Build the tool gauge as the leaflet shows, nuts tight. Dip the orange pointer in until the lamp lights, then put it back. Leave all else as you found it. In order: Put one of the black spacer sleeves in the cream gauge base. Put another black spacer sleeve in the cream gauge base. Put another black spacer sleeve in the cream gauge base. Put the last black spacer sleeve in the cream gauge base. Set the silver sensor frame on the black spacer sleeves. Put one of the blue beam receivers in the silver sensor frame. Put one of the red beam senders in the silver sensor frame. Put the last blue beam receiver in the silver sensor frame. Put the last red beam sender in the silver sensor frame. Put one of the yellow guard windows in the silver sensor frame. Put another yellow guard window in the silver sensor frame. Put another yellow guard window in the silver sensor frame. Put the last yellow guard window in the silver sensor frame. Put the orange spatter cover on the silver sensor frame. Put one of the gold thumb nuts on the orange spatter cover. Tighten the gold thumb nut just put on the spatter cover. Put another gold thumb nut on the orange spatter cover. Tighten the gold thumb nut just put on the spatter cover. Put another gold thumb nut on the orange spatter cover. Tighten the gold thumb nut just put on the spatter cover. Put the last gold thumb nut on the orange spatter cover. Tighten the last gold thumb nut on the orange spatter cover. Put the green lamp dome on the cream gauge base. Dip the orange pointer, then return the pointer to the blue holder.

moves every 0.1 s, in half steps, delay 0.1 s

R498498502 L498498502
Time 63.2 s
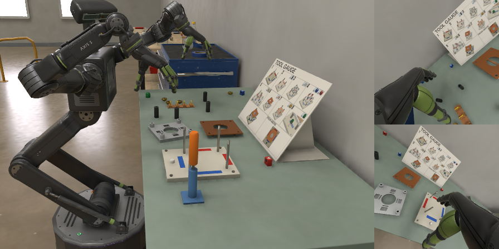C522 R473567503500600500600500505096t515488623i521606624m504606625r487607622l472604602e387559490 L508564619499600501400499495096t515512623i521394624m504394625r487393622l472396602e464544687

R498492502 L498494502
R498480502e500486500 L498482502e500484498
R498468502e498468500 L498468502e502468498
R500456502e500458500 L498454502e500456498
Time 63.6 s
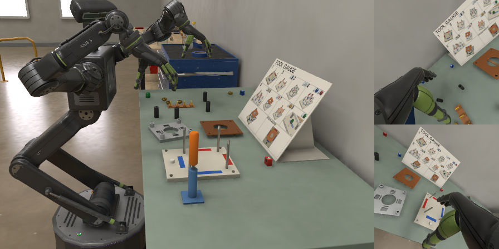C522 R473565503500600500600500505096t515488623i521606624m504606625r487607622l472604602e387558490 L508563619499600501400499495096t515512623i521394624m504394625r487393622l472396602e464543687

R500446502e506456499 L498448502e499454494
R498446502e504456499 L498448502e499454494
R498450502e502458500 L498452502e499454496
R498456502e500460500 L498458502e500458498
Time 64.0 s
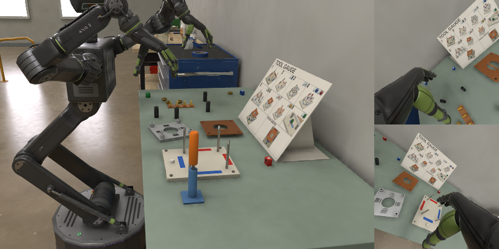C522 R473553503500600500600500505096t515488623i521606624m504606625r487607622l472604602e388548491 L508551619499600501400499495096t515512623i521394624m504394625r487393622l472396602e464533687

R498460502e498462500 L498462502e502462498
R499458504e500460500 L498458502e502460498
R499454504e500458500 L498454502e499456496
R498456502e500460500 L498458502e500458498
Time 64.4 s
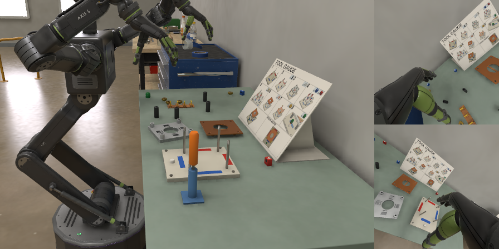C522 R473544503500600500600500505096t515488623i521606624m504606625r487607622l472604602e388539491 L508542619499600501400499495096t515512623i521394624m504394625r487393622l472396602e464524687

R498466500e496464499 L498468502e502464500
R498478502e494474499 L498480502e502474502
R498490502
hold
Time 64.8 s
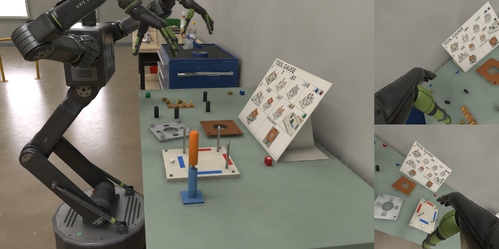C522 R473538503500600500600500505096t515488623i521606624m504606625r487607622l472604602e387531490 L508536619499600501400499495096t515512623i521394624m504394625r487393622l472396602e464516687

hold
hold
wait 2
Li501500500r500507501l500501500
Li502500500m501500500r500533498l502518507
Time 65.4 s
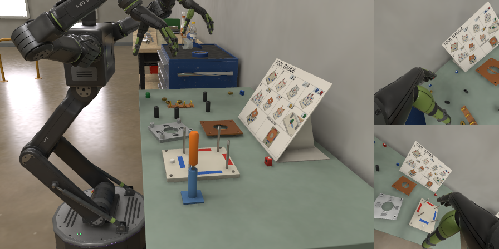C522 R473539503500600500600500505096t515488623i521606624m504606625r487607622l472604602e387531491 L508536619499600501400499495096t515512623i521394624m504394625r487393622l472396602e464516687

Lm502500500r502561474l505549500
Li502500500r502555453l507563475
Lr504532452l505545455
Lr502506471l503516461
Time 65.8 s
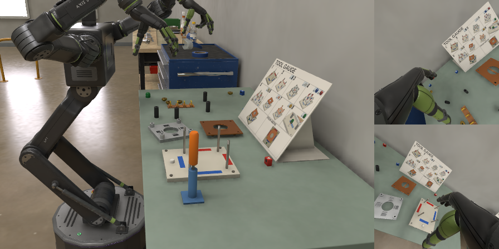C522 R473539503500600500600500505096t515488623i521606624m504606625r487607622l472604602e387531491 L508536619499600501400499495096t515512623i523395624m506394625r490457587l477455593e464516687

Lr500501491l501501481
Lr500500494l501499493
Ll501500495
Ri501500500r500494501l500499500 Lr500500498l501500498
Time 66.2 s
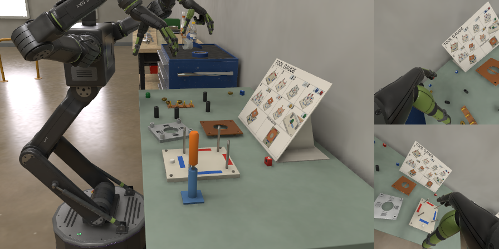C522 R473538503500600500600500505096t515488623i521606624m504606625r487607622l472604602e387531491 L508536619499600501400499495096t515512623i524395624m506394625r490460568l479461562e464516687

Ri502500500m501500500r500467498l502482507 Lr500500499l500500499
Rm502500500r502438474l505451500
Rr502444453l507437475
Ri501500500r503468451l505455455
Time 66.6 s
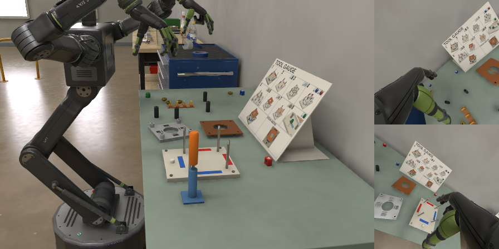C522 R473538503500600500600500505096t515488623i523605624m505606625r487571618l474584609e387531491 L508536619499600501400499495096t515512623i524395624m506394625r490460566l479461560e464516687

Rl503483458
Rr500499491l500499479
Rr501500498l501500496
R498498502r501500498l501500498
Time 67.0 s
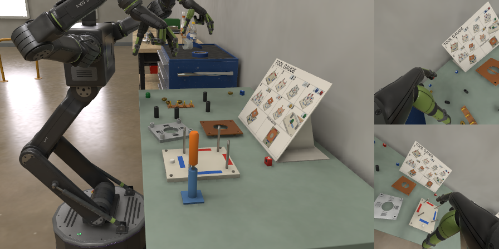C522 R473538503500600500600500505096t515488623i524605624m506606625r490539570l478538562e387531491 L508536619499600501400499495096t515512623i524395624m506394625r490460566l479461560e464516687

R499502504r500500498
R503512506504502501500r500500498l500501498e505516495
R508522509507504503500r500500498e515528491
R513532516509506504500e521534490
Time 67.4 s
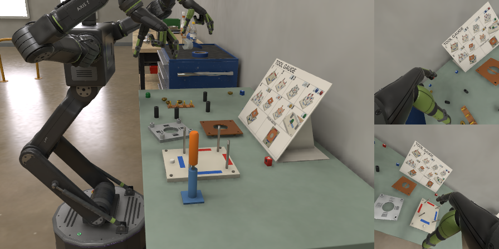C522 R474541503499600502600501504096t515488623i524605624m506606625r490539568l479539560e388532490 L508536619499600501400499495096t515512623i524395624m506394625r490460566l479461560e464516687

R518538523511506504500r500501499e529538491 L498498502
R524540532511506504500e539544491
R529540546509504504500e550540493
R533536557507504505500e556538494
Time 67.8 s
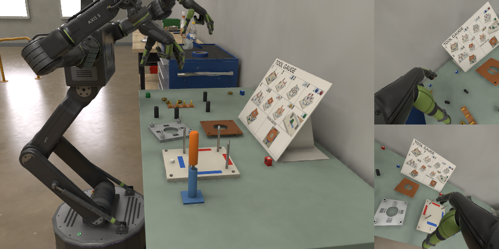C522 R479550509496599510600504500096t515488623i524605624m506606625r490540567l479539560e394541488 L508536619499600501400499495096t515512623i524395624m506394625r490460566l479461560e464516687

R537528567503502504500
R538520572498502502500
R536512575e569512508 Le501500496
R532504575494500499500e563500513
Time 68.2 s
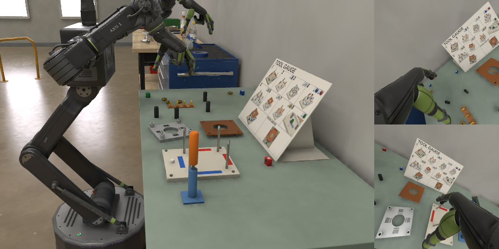C522 R487556524494599512600507498096t515488623i524605624m506606625r490540567l479539560e408548488 L508536619499600501400499495096t515512623i524395624m506394625r490460566l479461560e464516687

R527494572491500496500e559488514 Le500498498
R522494567491500496500e554486517
R517488558489502494500e546480516
R511488549491502494500e535478514
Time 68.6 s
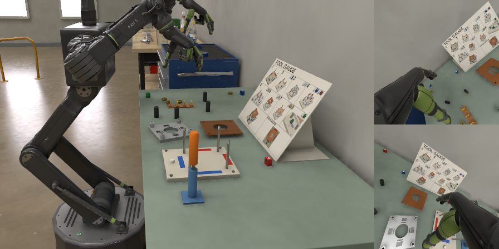C522 R493556537496600506600505498096t515488623i524605624m506606625r490540567l479539560e422546491 L509536619499600501400499495096t515512623i524395624m506394625r490460566l479461560e464516687

R507488537493500493500e526484511
R504490524495500495500e518488509
R500494512
hold
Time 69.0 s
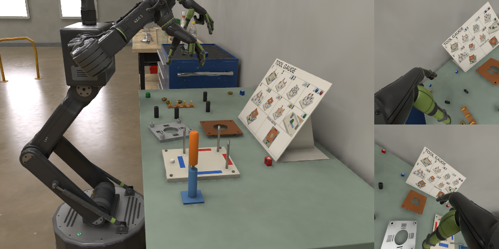C522 R496554545500600500600500496096t515488623i524605624m506606625r490540567l479539560e428542493 L508536619499600501400499495096t515512623i524395624m506394625r490460566l479461560e464516687

hold
R498498502498500500500
R498498502
R502502510500498500500t500509501i500488501m500491500 L496500511
R509512525500496500500t500512501i500485501m500488500 L491508528e493498528
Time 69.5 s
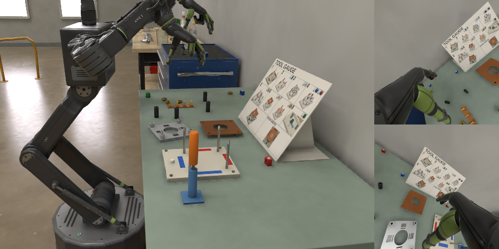C522 R496554545500600499600500496096t515488623i524605624m506606625r490540567l479539560e429542494 L508536619499600501400499495096t515512623i524395624m506394625r490460566l479461560e464516687

R517524546500492500500t500513501i500487500m500488500 L485518550e485498554
R526534566500488500500t500512500i500489500m500488500 L480526577e483512576
R533542579500486500500t500513500i500488500m500488500 L476532592e482526589
R534550587500484500500t500512500i500488500m500488500 L476538600e476534594
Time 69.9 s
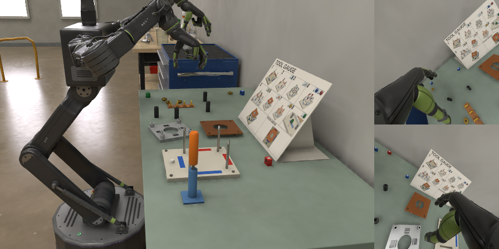C522 R500559553500600500600500502073t515502624i524589625m506592625r490540567l479539560e435543496 L506540629500600501400500495096t515512623i524395624m506394625r490460566l479461560e461517699

R533552590500484498500t500512500i500495500m500488500 L476538602e468538593
R530552588500484498500t500504500i500495500m501495500 L476538602e460540591
R530552588500484498500t500503500m501495500 L476538600e451540588
R533552590502484500500t500498500i500499500m500499500 L476536600
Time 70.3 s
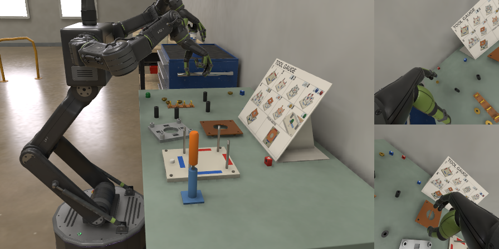C522 R508571572500600499599501515047t515516624i524578625m506578625r490540567l479539560e448545505 L501549651500600501400500495096t515512623i524395624m506394625r490460566l479461560e454525720

R533554592502484500500t500506499i500498499m500496499r500500499l500500499 L476536602
R533554590500484498500t500502500i500499500m500499500 L478538600
R532556586500484498500t500506500i500496500m500497500e548520562 L480536591
R531556582500484498500t500500501i500500501m500500501 L481530577500500500500
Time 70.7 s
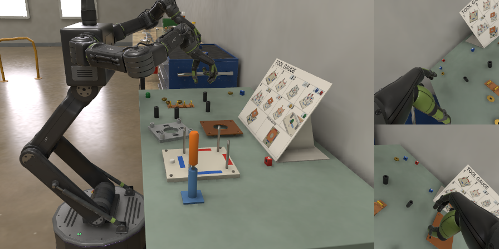C522 R516583592499600499596501527042t515519624i524575625m506575625r490540566l479539559e460550517 L497558673500600501400500495096t515512623i524395624m506394625r490460566l479461560e441534738

R529556572502484498500t500499500i500501500 L484522560
R523554559502486500500t500498500m500501500 L490516545
R515548540500490500500 L493510528
R508538521 L496502511
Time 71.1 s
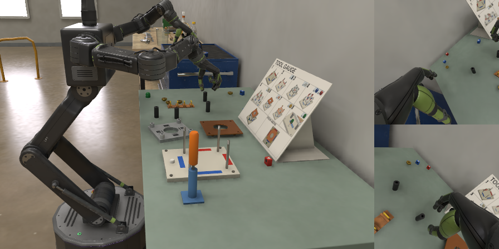C522 R522596609499600499593501538042t515518624i524575625m506575626r490540566l479539559e468555529 L494564688500600500400500495096t515512623i524395624m506394625r490460566l479461560e428541747

R501528506502498498500
R500512498
hold
hold
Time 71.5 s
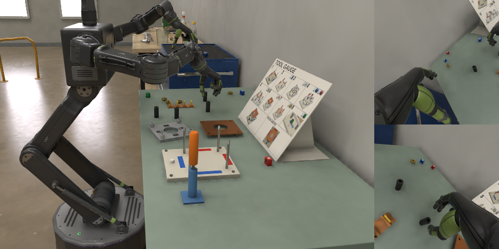C522 R524603611500600499592500540042t515518624i524575625m506575625r490540566l479539559e469559532 L494564690500600500400500495096t515512623i524395624m506394625r490460566l479461560e427541747

hold
L498498498
hold
R497496496 L495496497
hold
R498496498
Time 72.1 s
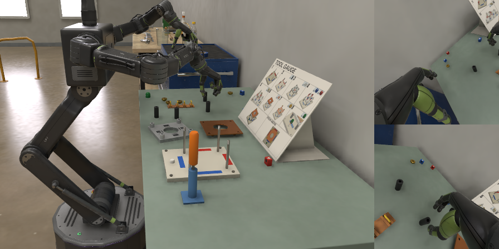C522 R524603611500600499592500540042t515518624i524575625m506575625r490540566l479539559e469559532 L494564689500600501400500495096t515512623i524395624m506394625r490460566l479461560e427541747

R498496498
hold
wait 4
R494514499
R491530498
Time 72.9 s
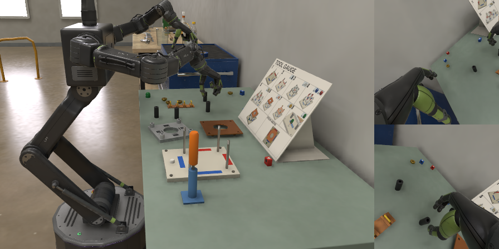C522 R524602611500600499592500540042t515518624i524575625m506575625r490540566l479539559e469559531 L493564689500600500400500495096t515512623i524395624m506394625r490460566l479461560e427541747

R493540497
R496542499
R496536499e498512500
R496524499
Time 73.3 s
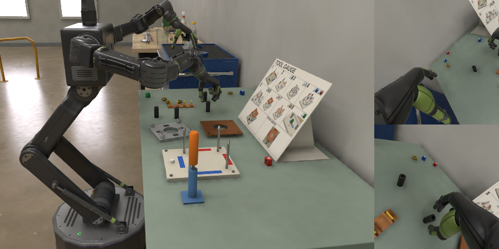C522 R523610611500600499592500540042t515518624i524575625m506575625r490540566l479539559e468563531 L493564689500600501400500495096t515512623i524395624m506394625r490460566l479461560e427541747

R498508498502500500500
hold
hold
hold
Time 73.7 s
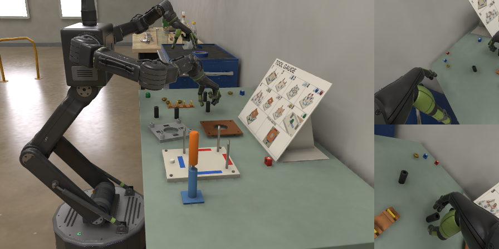C522 R522614611500600500592500540042t515518624i524575625m506575625r490540566l479539559e468564531 L493564689500600500400500495096t515512623i524395624m506394625r490460566l479461560e427541747

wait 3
Rt500505500i500495500m500495500
hold
Rt500505500i500495500m500495500
Rt500504500i500495500m500495500
Rt500504500i500495500m500495500
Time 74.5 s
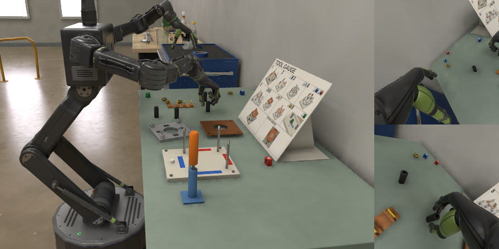C522 R522614611500600500592500540033t515523624i524571625m506570625r490540566l479539559e468564531 L493564689500600500400500495096t515512623i524395624m506394625r490460566l479461560e427541747

Rt500504500i500495500m500495500
Rt500504500i500495500m500495500
Rt500505500i500495500m500495500
Rt500505500i500495500m500495500
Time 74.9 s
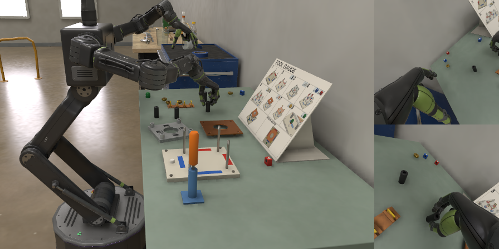C522 R522614611500600500592500540021t515528625i524564625m506564625r490540566l479539559e468564531 L493564689500600500400500495096t515512623i524395624m506394625r490460566l479461560e427541747

Rt500505500i500495500m500495500
Rt500505500i500495500m500494500
Rt499500500i500495500m500499500
Rt500503499i500499500m500498499
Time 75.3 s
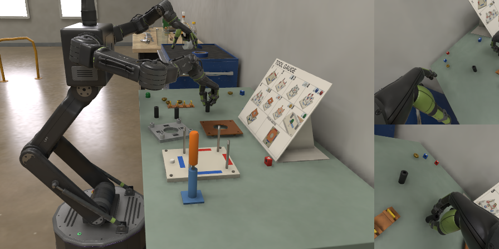C522 R522614611500600500592500540013t515531625i524559626m507559626r490540566l479539559e468564531 L493564689500600500400500495096t515512623i524395624m506394625r490460566l479461560e427541747

Rt500510497i499497498m500496497r500500499
Rt502517495i499495498m499492497r500500497l501500497
Rt501514496m499493497
Rr500500497
